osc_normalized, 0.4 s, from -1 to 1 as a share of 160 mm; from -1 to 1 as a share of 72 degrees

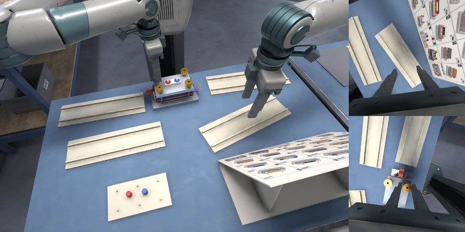R 332 3 116, 0 0 -100, -96 -30 0, 34. L 497 312 130, 0 0 -100, 100 2 0, 68. Base. Camera 861 98 603, -57 -4 -82, 0 100 -5

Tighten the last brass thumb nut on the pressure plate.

[-0.001, -0.004, 0.000, 0.002, 0.001, 0.675, 0.47, 0.000, 0.000, 0.000, 0.000, 0.000, 0.000, -0.06, 0.000, 0.000, 0.000]
